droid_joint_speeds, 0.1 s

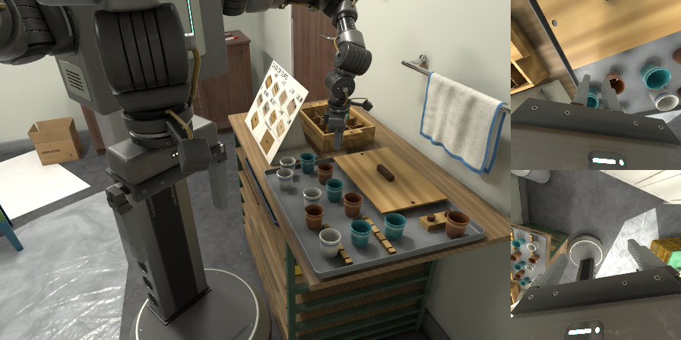R joints 113 34 -107 97 -84 18 151, 544 -275 431, 0 0 -100, 0 -100 0, 110. L joints 61 77 -105 119 -57 -28 -29, 279 484 131, -1 8 -100, 42 -91 -8, 23. Torso joints 884. Base. Camera 863 -449 718, -62 58 -53, 71 70 -7

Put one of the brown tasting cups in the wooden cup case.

[0.00, 0.00, 0.00, 0.00, 0.00, 0.00, 0.00, 0.00, -0.01, -0.50, -0.01, 0.31, -0.44, -0.34, 0.49, 0.81, 0.000, 0.000, 0.000, 0.00]
